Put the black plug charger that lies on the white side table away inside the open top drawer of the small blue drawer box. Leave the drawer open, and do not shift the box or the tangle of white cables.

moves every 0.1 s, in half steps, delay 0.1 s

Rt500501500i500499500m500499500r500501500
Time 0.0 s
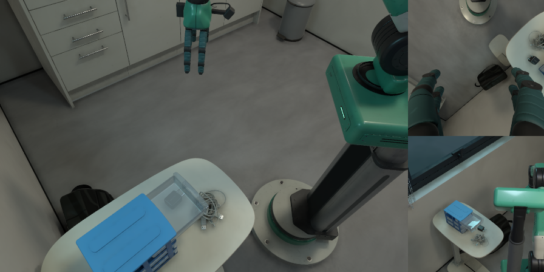C552 R501613411500600500492500400126t518426647i518574647m482574647r482426647e564510400

R495504489499502498500t500512500i500488500m500488500r500512500
R489512470500506496500
R477522444499510494500t500510499i500490499m500490499r500510499
R469530422498516490500t500506499i500490499m500490499r500510499
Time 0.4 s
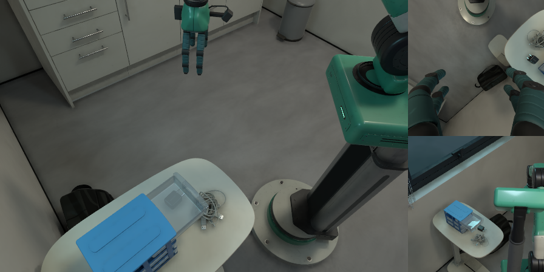C552 R500615408502600500489500401109t518437647i518562647m482562647r482438647e563511399

R460536406496522486500t500506500i500489500m500489500r500511500
R457540399496526482500t500506500i500488500m500488500r500512500
R455544400495530480500t500506500i500488500m500488500r500512500
R457544403494532481500t500507500i500488500m500488500r500512500
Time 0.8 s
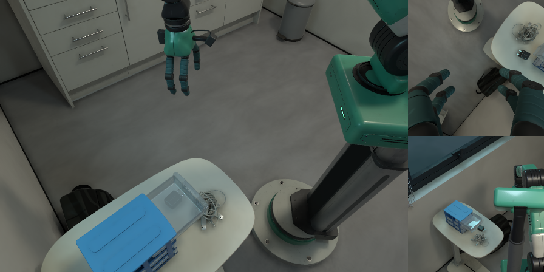C552 R493622390512599497475500403088t518445646i518549647m482549647r482451647e552520392

R460546406491534480500t500508500i500488500m500488500r500512500
R461550408489534481500t500509500i500488500m500488500r500512500
R461554412489534481500t500509500i500488500m500488500r500512500
R460558415487532482500t500509500i500488500m500488500r500512500
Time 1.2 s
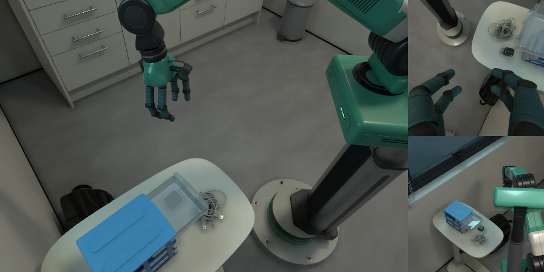C552 R485631371524596488453500411064t518455646i518535647m482535647r482465647e540536384

R462566416486532482500t500512500i500488500m500488500r500512500
R470574417486532484500t500512500i500488500m500488500r500512500
R475580419488528488500t500512500i500488500m500488500r500512500
R479582424489524490500t500512500i500489500m500489500r500511500
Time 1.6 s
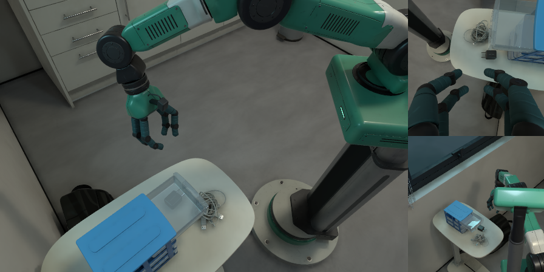C552 R478644354531592475435501424035t518469647i518521647m482521647r482479647e531558379

R487576438490518493500t500512500i500495500m500495500r500505500
R496564456493512494500t500512500i500496500m500496500r500504500
R501542473495506498500t500503499i500492498m500492498r500507498
R502524486t500513494i500477489m500477489r500523489
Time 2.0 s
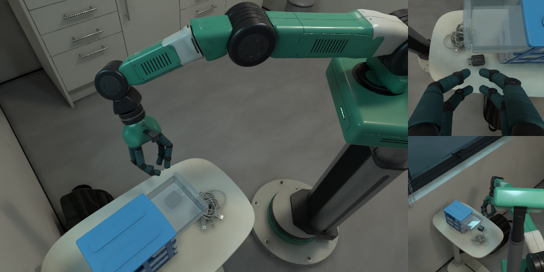C552 R476657343533588466428500431012t518484647i518513647m482513647r482487647e527577375

R499510494t500506498i500492497m500492497r500508497
Rt500514495i500485492m500484491r500516491
Rt500498502i500509504m500505502r500495502
Rt500504498i500496498m500492496r500508496
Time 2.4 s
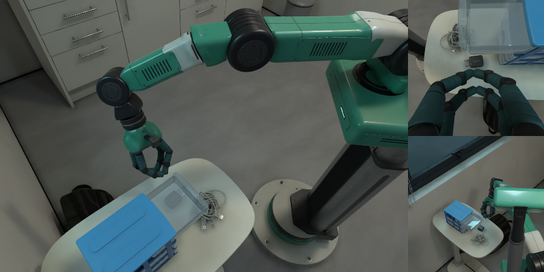C552 R477659342532588465427500431000t518491644i518502643m482505644r482494644e527580375

Rt500498502i500509503m500506502r500494502
R502504499i500508503r500495502
R505516498
R510534493m500503501
